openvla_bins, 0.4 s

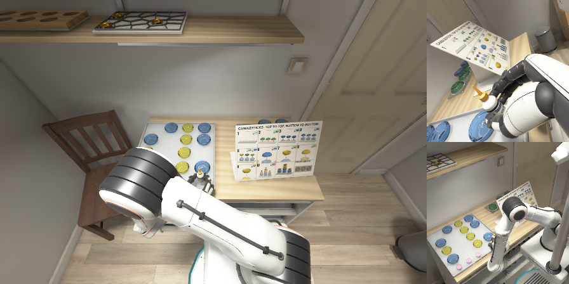R -62 171 820, 16 -48 86, 98 14 -10, 28, tips 21 41 177, 34 90 178, 9 91 178, -14 60 84, -30 58 76. Base. Head 0 50. Camera 828, 0 -64 -77

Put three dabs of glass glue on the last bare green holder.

136 109 114 148 120 152 25 128 128 128 128 128 128 128 128 128 128 128 128 128 128 128 128 128 128 128 128
